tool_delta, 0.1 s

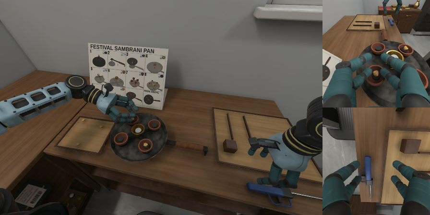R 300 389 142, 0 100 0, 17 0 99, 66, tips 19 -41 132, 19 41 131, -19 41 131, -19 -41 131. L -116 378 340, 87 46 -19, -21 0 -98, 17, tips 19 17 131, 19 -17 131, -19 -17 131, -19 17 131. Base. Head 12 45. Camera 494, 0 71 71, 100 0 0

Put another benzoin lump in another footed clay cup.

R500500500500500500501t500500500i500500500m500501500r500499500 L515501484506500497499t500500500i500500500m500500500 B500500500
